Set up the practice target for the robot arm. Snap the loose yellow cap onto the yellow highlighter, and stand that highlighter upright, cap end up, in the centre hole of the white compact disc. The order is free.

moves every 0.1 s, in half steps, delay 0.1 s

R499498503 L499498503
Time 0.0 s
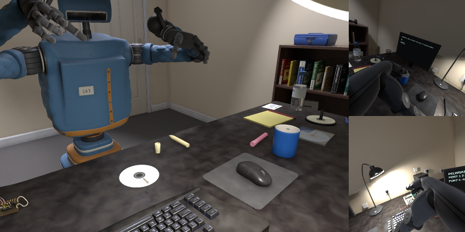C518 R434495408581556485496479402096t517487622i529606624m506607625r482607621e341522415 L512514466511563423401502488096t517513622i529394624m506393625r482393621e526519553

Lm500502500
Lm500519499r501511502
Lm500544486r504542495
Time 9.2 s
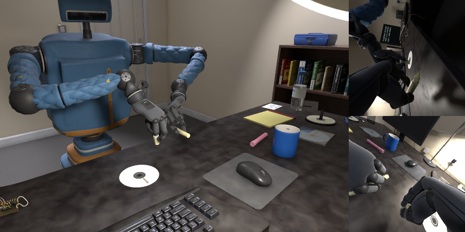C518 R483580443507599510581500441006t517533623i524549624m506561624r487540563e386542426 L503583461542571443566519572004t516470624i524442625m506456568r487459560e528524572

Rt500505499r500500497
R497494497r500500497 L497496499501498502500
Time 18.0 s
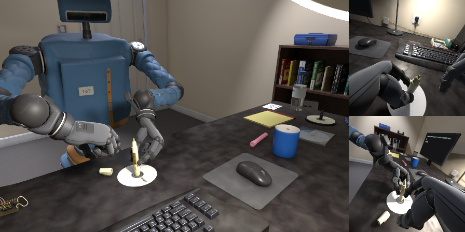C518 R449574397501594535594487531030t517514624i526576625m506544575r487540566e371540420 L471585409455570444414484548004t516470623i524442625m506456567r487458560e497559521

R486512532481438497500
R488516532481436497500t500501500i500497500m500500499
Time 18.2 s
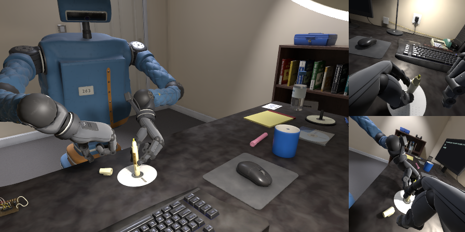C518 R447575400495596528584489554025t517517624i526574625m506544575r487540566e375539421 L471585409455570444414484548004t516470623i524442625m506456568r487458560e497559521

R494520531481436497500t500505499i500493499m500500498r500500499
R500522530481436497500t500501500i500499500m500500499r500500501
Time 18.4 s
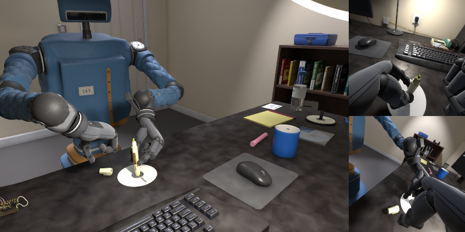C518 R446578403490598519568492573024t517518624i526572625m506544575r487540566e381537423 L471585409455570444414484548004t516470623i524442625m506456568r487458560e497559521

R505522526484446498500t499501500i500503500m500500501r500500501
R508524523488466499500m500500501
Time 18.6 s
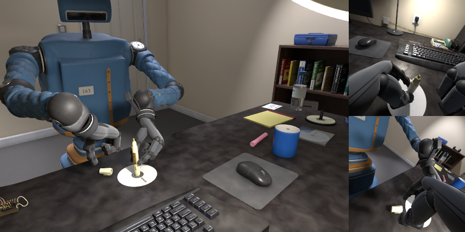C518 R446581405488599510548497587021t517520623i526570625m506544574r487540567e386536425 L471585409455570444414484548004t516470623i524442625m506456568r487458560e497559521

R505518517495482498500i500502500
L498498501
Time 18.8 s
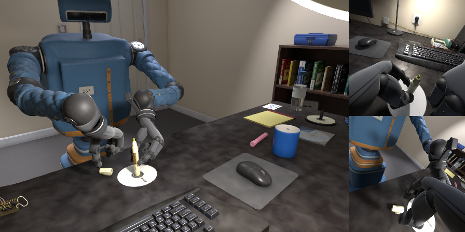C518 R448584407488599505538500593023t516519624i526573625m506544575r487540567e388537426 L471585409455570444414484548004t516470623i524442625m506456568r487458560e497559521

hold
R497498503498500501500
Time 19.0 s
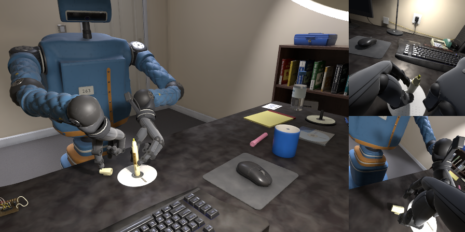C518 R448584407488599505537500593023t516519624i526573625m506544575r487540567e388537426 L471585409455570444414484548004t516470623i524442625m506456568r487458560e497559521

hold
hold
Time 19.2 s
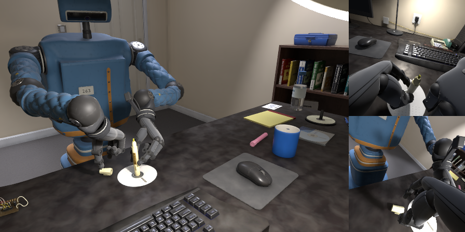C518 R448584407488599504537501593023t516519624i526573625m506544575r487540567e388537426 L471585409455570444414484548004t516470623i524442625m506456568r487458560e497559521

hold
hold
R495496504
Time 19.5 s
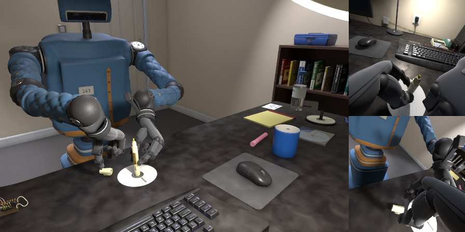C518 R448584407488599504537501593023t516519624i526573625m506544575r487540567e388537426 L471585409455570444414484548004t516470623i524442625m506456568r487458560e497559521

R493496505
hold
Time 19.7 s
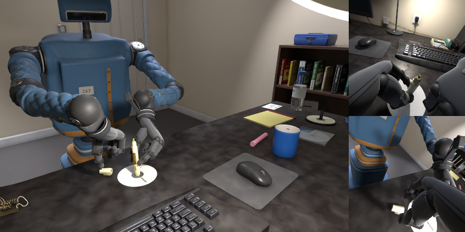C518 R447584407488599504537501593023t516519624i526573625m506544575r487540567e387537426 L471585409455570444414484548004t516470623i524442625m506456568r487458560e497559521

hold
hold
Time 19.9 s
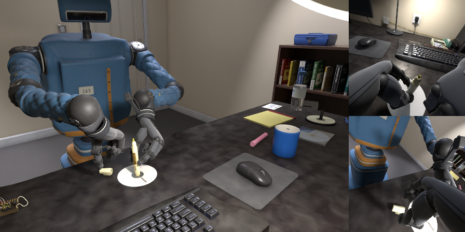C518 R447584407488599504537501593023t516519624i526573625m506544575r487540567e387538426 L471585409455570444414484548004t516470623i524442625m506456568r487458560e497559521

R500506504
R500516504
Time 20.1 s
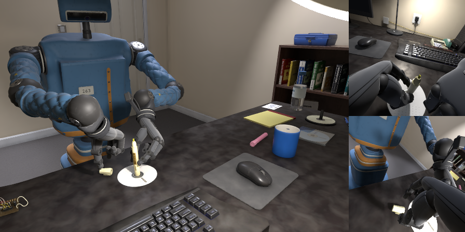C518 R447585407488599504537501593023t516519624i526573625m506544575r487540567e387538426 L471585409455570444414484548004t516470623i524442625m506456568r487458560e497559521

R500522504
R500522504
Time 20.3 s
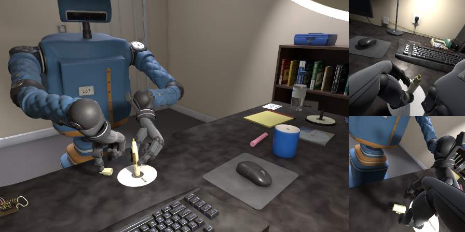C518 R447588407488599504537501593023t516519624i526573625m506544575r487540567e388539427 L471585409455570444414484548004t516470623i524442625m506456568r487458560e497559521

R498522505
R498520505
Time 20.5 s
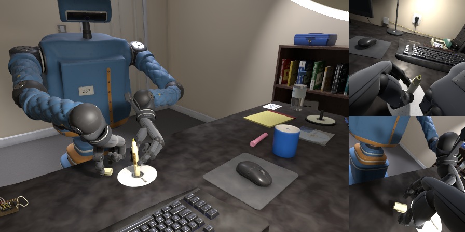C518 R448591407488599504537501593023t516519624i526573625m506544575r487540567e389540427 L471585409455570444414484548004t516470623i524442625m506456568r487458560e497559521

R497514503
R495508504
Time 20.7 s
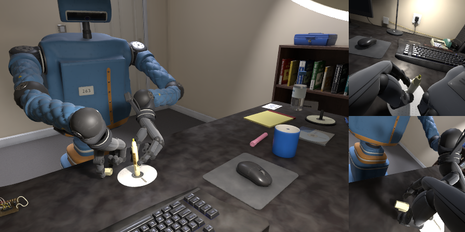C518 R448593407488599504537500593023t516519624i526573625m506544575r487540567e390540428 L471585409455570444414484548004t516470623i524442625m506456568r487458560e497559521

hold
R497498503
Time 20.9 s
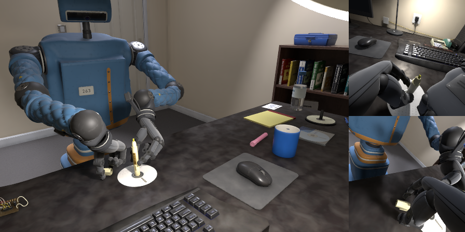C518 R447593407488599504537501593023t516519624i526573625m506544575r487540567e389541428 L471585409455570444414484548004t516470623i524442625m506456568r487458560e497559521

Rt501500500
hold
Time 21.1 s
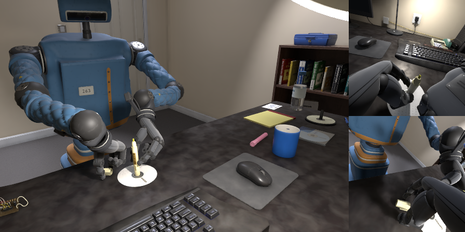C518 R448593407488599504537501593022t517520624i526573625m506544575r487540567e390540428 L471585409455570444414484548004t516470623i524442625m506456568r487458560e497559521

Rt501503500i500497500
Rt500505500i499495500
R496496506i500495500
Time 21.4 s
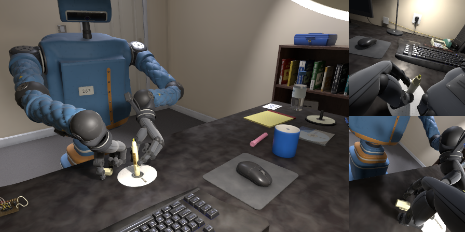C518 R448593407488599504537501593020t517521624i526572625m506544575r487540567e390540428 L471585409455570444414484548004t516470623i524442625m506456568r487458560e497559521

Rt500504500i500495500
Rt500504500i500495500
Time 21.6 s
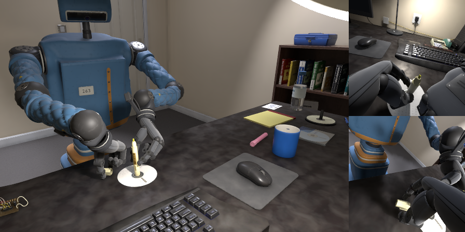C518 R448593407488599504537501593015t517524624i525568625m506544575r487540567e389541428 L471585409455570444414484548004t516470623i524442625m506456568r487458560e497559521

Rt500504500i500495500
Rt500504500i500495500
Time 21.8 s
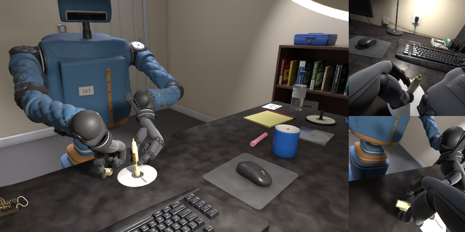C518 R448593407488599504537501593012t517526624i525565625m506544575r487540567e389541428 L471585409455570444414484548004t516470623i524442625m506456568r487458560e497559521

Rt500504500i500495500
Rt500505500i500494500
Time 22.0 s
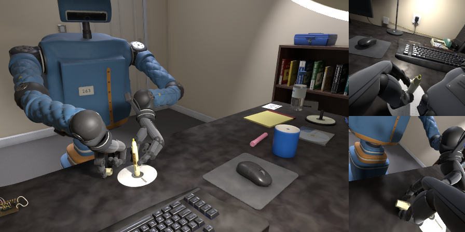C518 R448593407488599504537501593008t517528624i525562625m506544575r487540567e389541428 L471585409455570444414484548004t516470623i524442625m506456568r487458560e497559521

Rt500505500i500494500
Rt500502499i500497499
